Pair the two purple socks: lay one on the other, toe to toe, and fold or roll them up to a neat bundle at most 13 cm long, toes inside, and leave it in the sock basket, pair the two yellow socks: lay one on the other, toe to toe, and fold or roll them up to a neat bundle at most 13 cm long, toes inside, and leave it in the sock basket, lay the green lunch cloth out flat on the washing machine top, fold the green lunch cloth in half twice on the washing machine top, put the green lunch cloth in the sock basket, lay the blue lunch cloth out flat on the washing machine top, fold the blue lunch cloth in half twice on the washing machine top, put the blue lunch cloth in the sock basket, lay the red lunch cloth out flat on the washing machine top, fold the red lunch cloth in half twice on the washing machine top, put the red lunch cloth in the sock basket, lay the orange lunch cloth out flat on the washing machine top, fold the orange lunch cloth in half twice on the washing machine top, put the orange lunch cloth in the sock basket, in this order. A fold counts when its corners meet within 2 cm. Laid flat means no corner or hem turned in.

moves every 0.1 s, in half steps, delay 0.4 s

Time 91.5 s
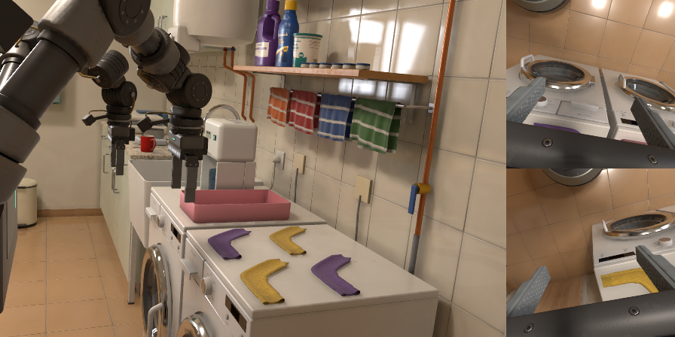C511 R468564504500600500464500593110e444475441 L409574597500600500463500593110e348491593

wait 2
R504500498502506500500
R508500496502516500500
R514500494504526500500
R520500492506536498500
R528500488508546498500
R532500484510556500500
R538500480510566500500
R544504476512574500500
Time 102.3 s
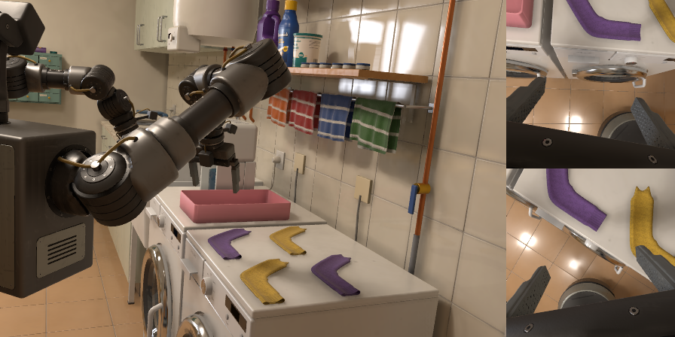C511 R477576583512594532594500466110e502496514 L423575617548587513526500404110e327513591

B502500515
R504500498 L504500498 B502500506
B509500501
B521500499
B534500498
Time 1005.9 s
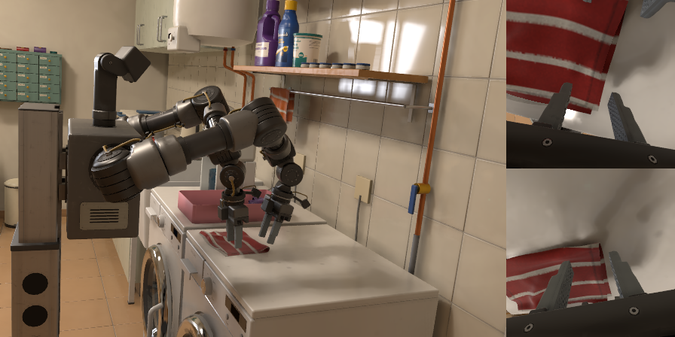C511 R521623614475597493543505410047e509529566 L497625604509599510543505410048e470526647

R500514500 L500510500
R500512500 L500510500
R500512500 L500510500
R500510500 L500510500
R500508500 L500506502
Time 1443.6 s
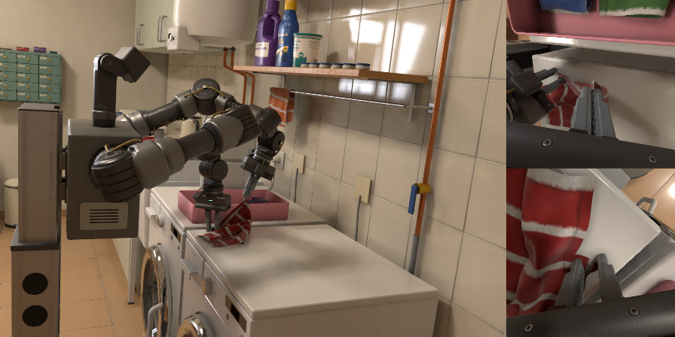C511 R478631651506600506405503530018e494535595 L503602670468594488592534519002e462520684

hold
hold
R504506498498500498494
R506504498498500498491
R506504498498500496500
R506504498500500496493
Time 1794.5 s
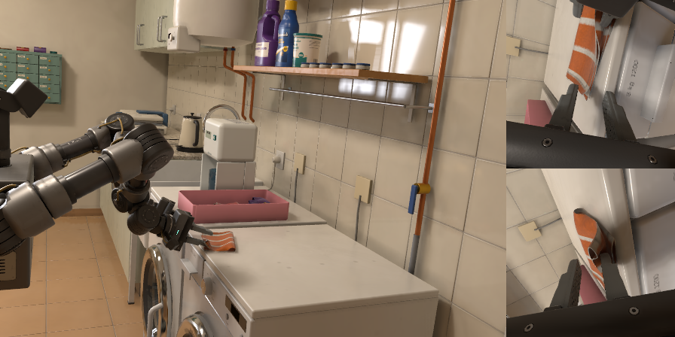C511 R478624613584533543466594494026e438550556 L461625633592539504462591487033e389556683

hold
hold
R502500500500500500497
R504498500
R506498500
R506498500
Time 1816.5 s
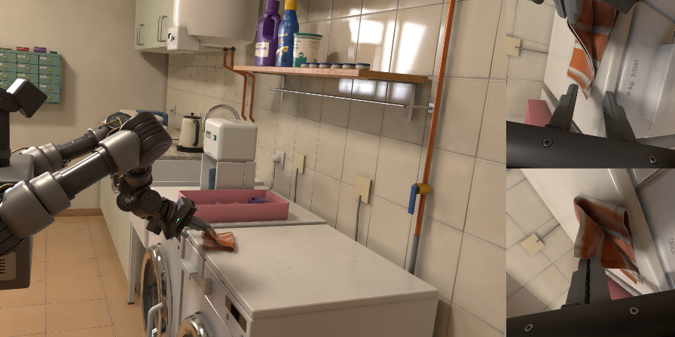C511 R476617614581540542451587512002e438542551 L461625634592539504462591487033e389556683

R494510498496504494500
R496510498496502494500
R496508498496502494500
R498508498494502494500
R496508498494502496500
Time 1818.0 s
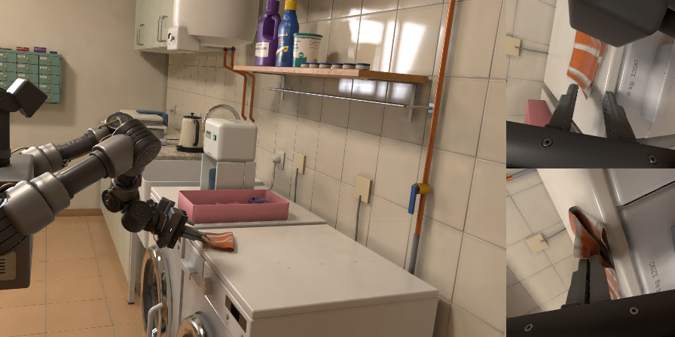C511 R474625614588532534465594502002e427549568 L461626634592539504462591487033e389556683

hold
R500502500500500498500e506508500
Re508508500
hold
hold
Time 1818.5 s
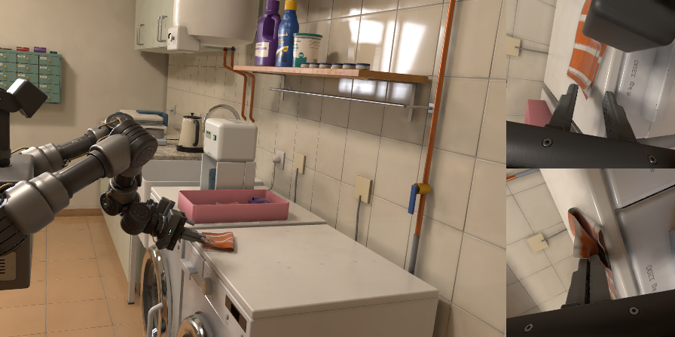C511 R474625614589532532466594501002e426549569 L461625634592539504462591487033e389556683

hold
hold
R500498500 L500498500498502500500
R500496500500498502500 L502498498498502498503
R500494500500498504500 L502498498500502498500
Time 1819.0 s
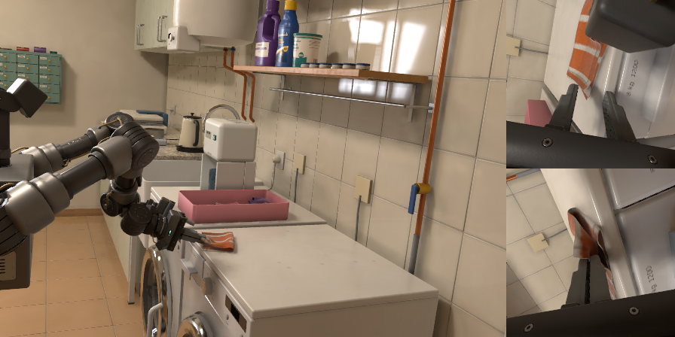C511 R474625614589531532467594501002e427550569 L461625634592539504462591487033e389556683

R500492498502498504500 L502498496500504498500
R502490498504498506500 L502498494
R504488500502496506500 L502498496498504498500
R504488500502496508500 L502496492498506498500
R502488498502496508500 L504496492498506496500
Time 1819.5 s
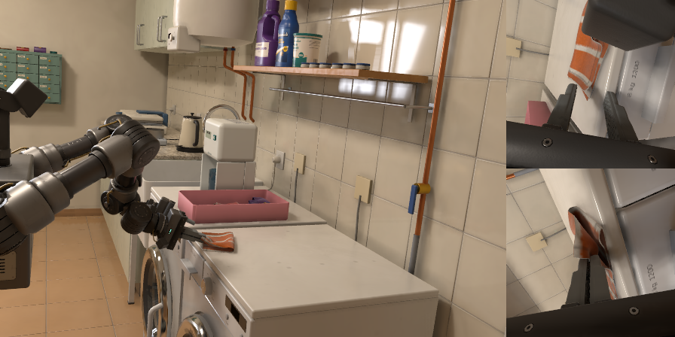C511 R474624613588533534465594501002e428549567 L462625633592538502462592487036e388558685

R502488498502496508500 L504496492498508496500
R504486498502496508500 L504496492
R504486500504496506500 L504496494498506498500
R504488498504496506500 L504496490498506496500
R502490500502496506500 L504498492498506496500
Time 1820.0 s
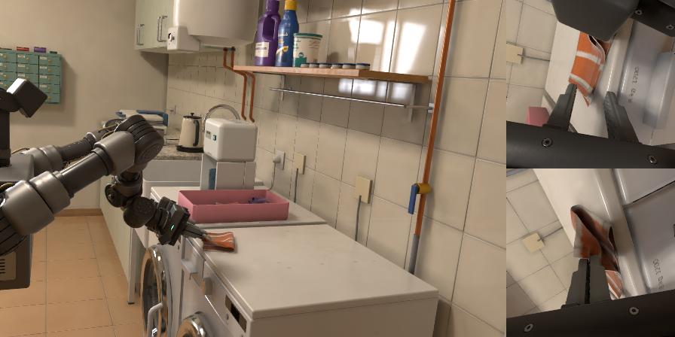C511 R474622613585537537459591502002e432544560 L462625631593536497464592487036e385564691

R504490502500498506500 L506496492498506498500
R506490500500498506500 L508496492498508498500
R508488498502498508500 L510496490498508496503
R508488500502496508500 L510498490498508496500
R508488500502496508500 L512496488498506498500
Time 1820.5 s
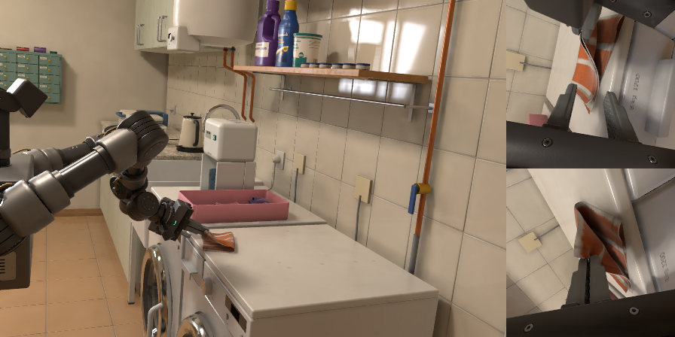C511 R475619613582541540454589502002e436541552 L464624630594534492465593487036e383569695

R508488500502496506500 L512496490498506498500
R506488500502496506500 L512496488498508498500
R506490502500496506500 L512496492498506496500
R506490502500496506500 L512496492498506496500
R506492500 L510498492
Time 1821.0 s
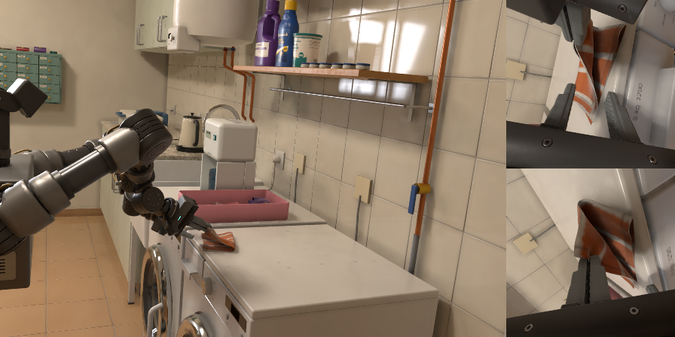C511 R477616613578546543449586502002e440539544 L467623627594532486466593488039e382573697

R506494500500498504500 L508498492500504498500
R504496500 L506498494500504498500
L504498498
R500498500
hold
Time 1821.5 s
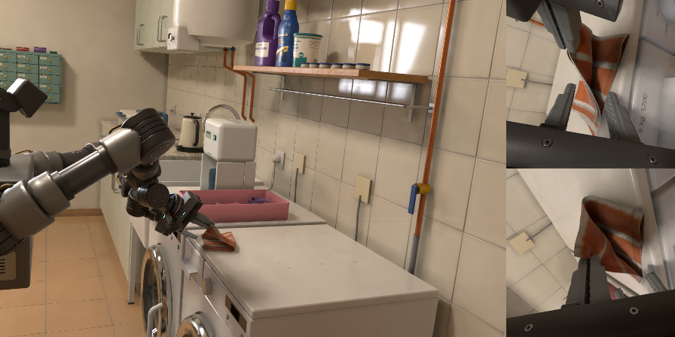C511 R479614614575549545445584501002e442539538 L469622625594530482468594489039e382577698

hold
hold
hold
L502500498500500500503
L506500498
L510500496
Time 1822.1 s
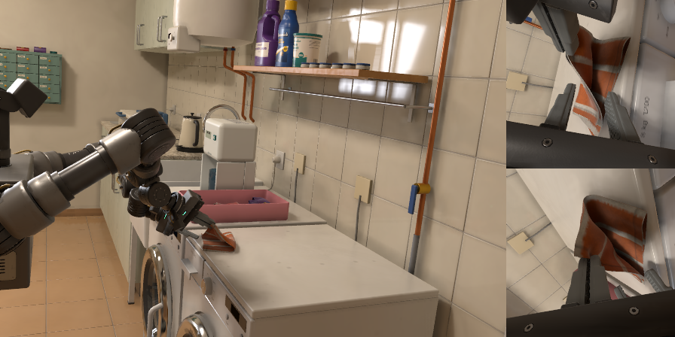C511 R479613614575549545445583501002e442538538 L470622625594529480468594489039e382577698

L510498494
L512498492
L512498494
L514500496
L512500498
L512500498e506494494
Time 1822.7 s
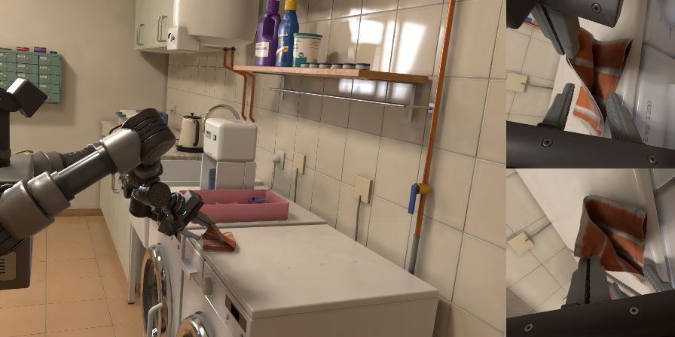C511 R479613614575549545445583501002e442538538 L472622624594529480468594489042e383577697

L514498498e506494494
L514498498e506496494
L514498498500500500503e506498494
L512500498e506498494
L510498500
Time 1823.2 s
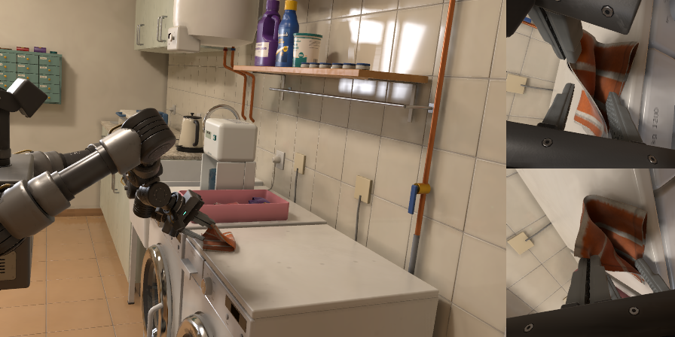C511 R479613614575549545445583501002e442538538 L476622623594529480468594489042e386576694

L508498500
L508498500
L504498500
R500500500 L502496500
L500494502500500500497
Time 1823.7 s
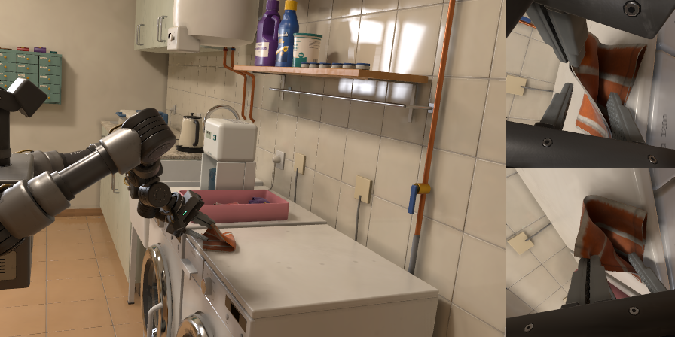C511 R479613614575549545445583501002e442538538 L478622623594529480468594489045e387576693

L500494502
L500494502
L500492502
L500492502
L500492502
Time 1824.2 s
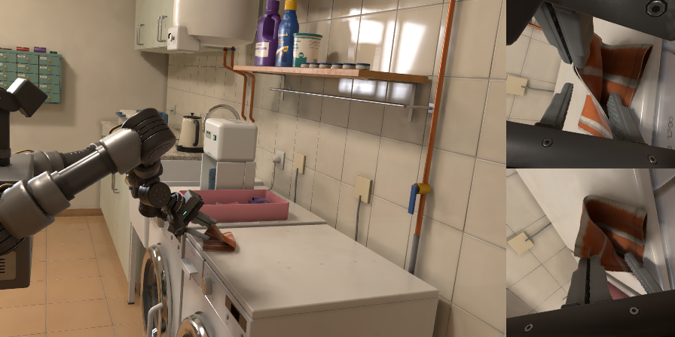C511 R479613614575549545445583501002e442538538 L479621623594529481468594489042e387575693

L500494504
L500494504500500500497
L498494504
L498494504
L498496506
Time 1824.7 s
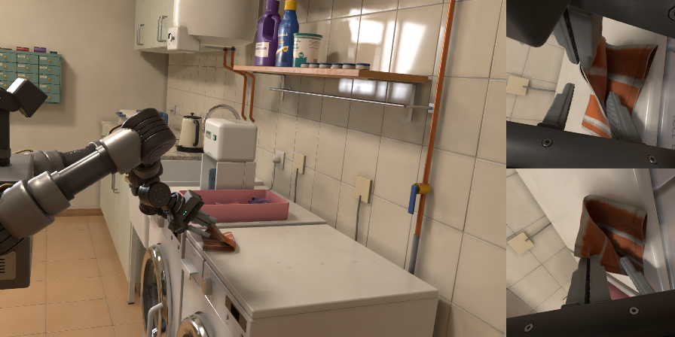C511 R479613614575549545445583501002e442538538 L479619624594529480468594489042e386574693

L498496506
L498496506
L498494506
L498494508500500500497
L496496508
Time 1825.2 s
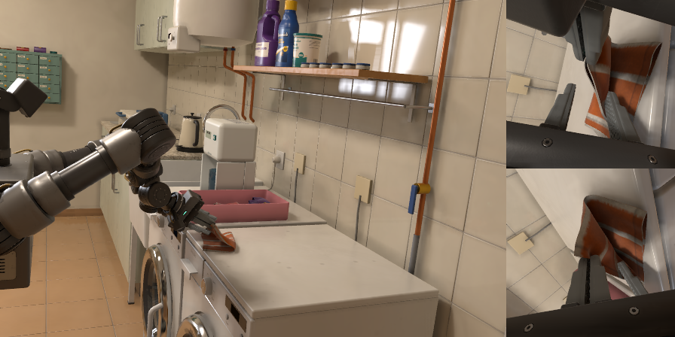C511 R479613614575549545445583501002e442538538 L479618625594529481468594489039e385573694

L498498508
L498498506
L500496504
L498498502
hold
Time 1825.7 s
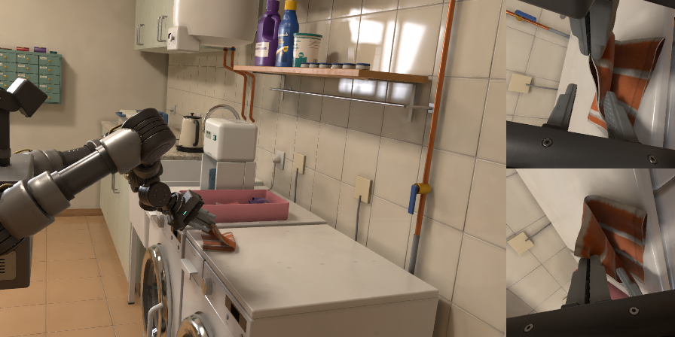C511 R479613614575549545445583501002e442538538 L478617627594529480468594489036e384573695

hold
hold
L500500500500500500497
hold
L500498502
L500498504
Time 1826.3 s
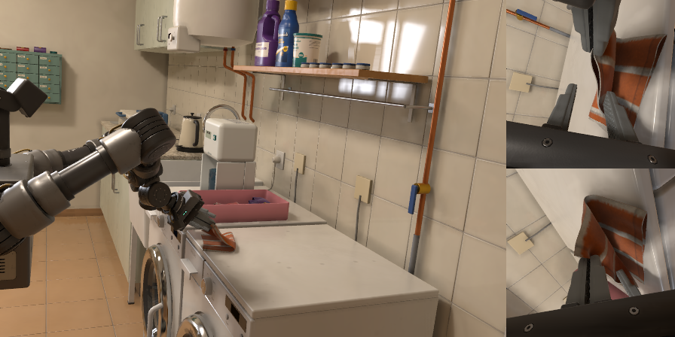C511 R479613614575549545445583501002e442538538 L478617628594529481468594489036e383573696

L498498506
L498500506
L498500506
L498500506
L498498506500500500497
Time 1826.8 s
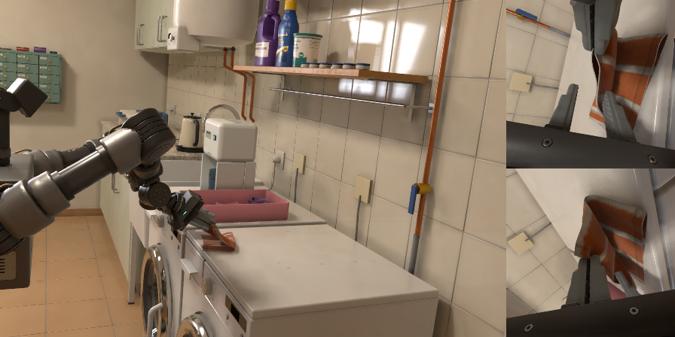C511 R479613614575549545445583501002e442538538 L478616628594529481468594489033e382573696

L498498508500500500497
L498498508
L498498508
L498498506
L498498506
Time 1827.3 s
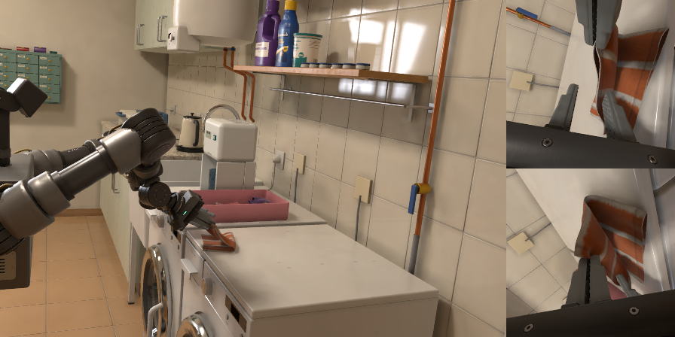C511 R479613614575549545445583501002e442538538 L478616630594529481468594489030e381573698

L498500506
L498500506
hold
hold
hold
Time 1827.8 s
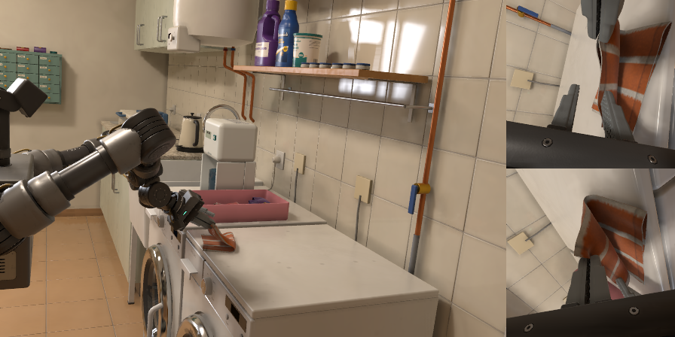C511 R479613614575549545445583501002e442538538 L477616632594529481468594489030e380573699

hold
hold
L500498502
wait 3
L500500500498500502500
L500502500498500504497
L500502500498502508500
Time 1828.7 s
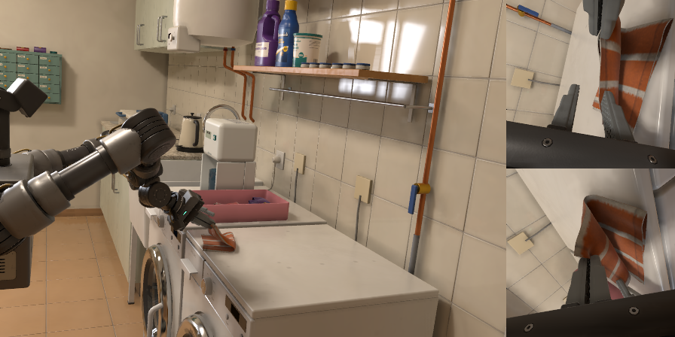C511 R479613614575549545445583501002e442538538 L477616632594529481468594489030e379573699

L500502498496502512500
L502500500494500514500
L502500500494500516500
L502502500494500518500
L502504500494500520500
L502502500494500520500e504468484
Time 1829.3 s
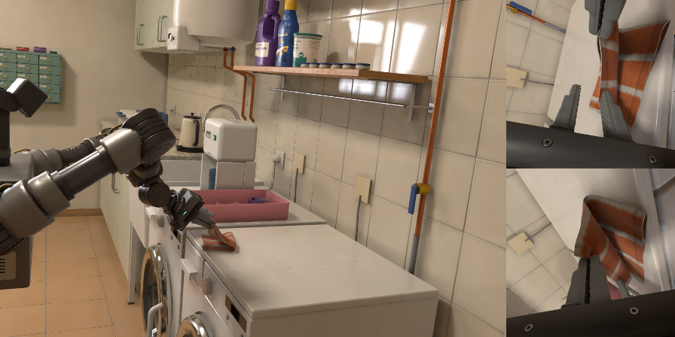C511 R479613614575549545445583501002e442538538 L477616632591535479462592486027e379571699

L500502500494500520500
L502502500494500518500
L502502500494500518500
L502502502494500516500
L500502502496500514500
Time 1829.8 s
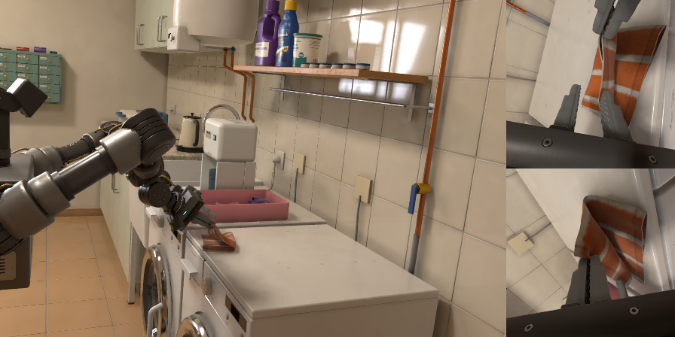C511 R479613614575549545445583501002e442539538 L478617633584549476447582481027e380563695

L502502500496500510500
L502502500496500510497
L502504500496500510500
L502506500498500508500
L502506500498500508500
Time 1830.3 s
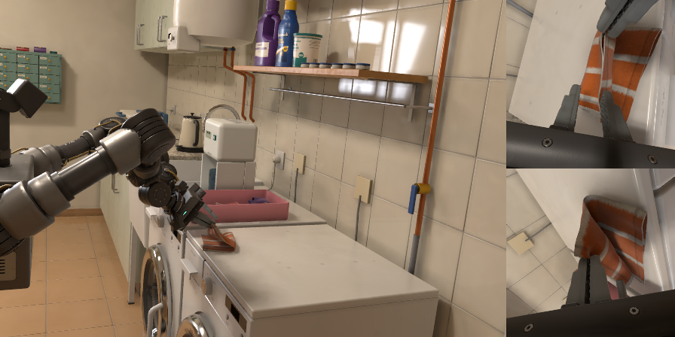C511 R479613614575549545445583501002e442539538 L478618633577558474437575478027e381560693

L502506498498500508500
L504506498498500508500
L504506500498500506500
L502506500498500506500
L500506500
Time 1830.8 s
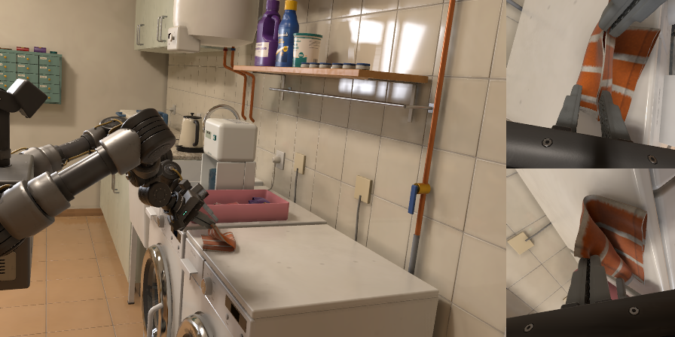C511 R479613614575549545445583501002e442539538 L479619633573563472432569476024e382560692

L500504500498500502500
L500502500500500502500
L502500500
hold
hold
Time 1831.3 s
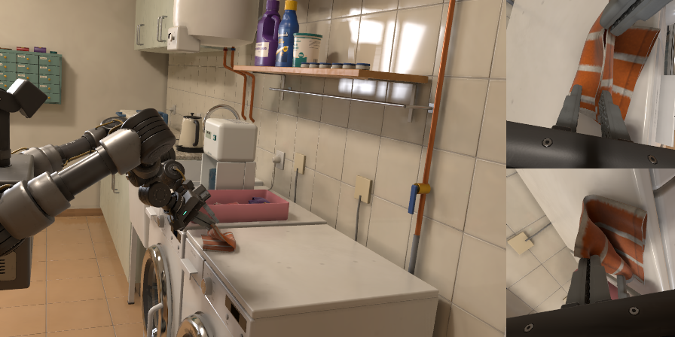C511 R479613614575549545445583501002e442539538 L479621633570566471428565475024e384560691

hold
L498500500
hold
L498498498
L496498498
L494498498
L494498498
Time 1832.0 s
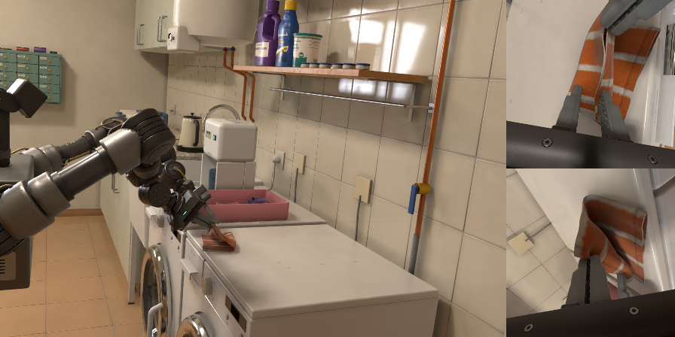C511 R479613614575549545445583501002e442539538 L479621633569566472428565475024e384560690

L496496498
L496496498
L496498498
L496500498
L496500498
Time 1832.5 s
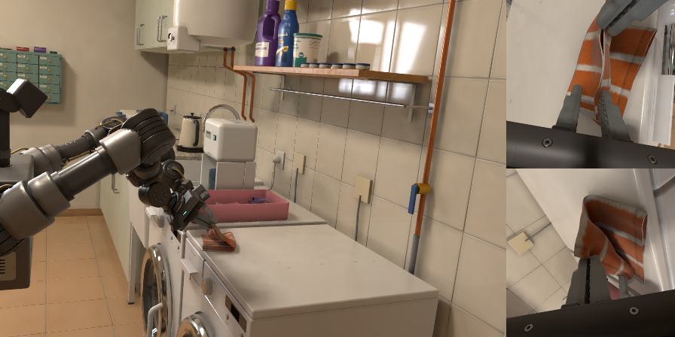C511 R479613614575549545445583501002e442539538 L478620632569566472428565475024e383559691

L496500498500500498503
L494500498
L496500500500500496500
L496500500502500494500
L496502498502500494500
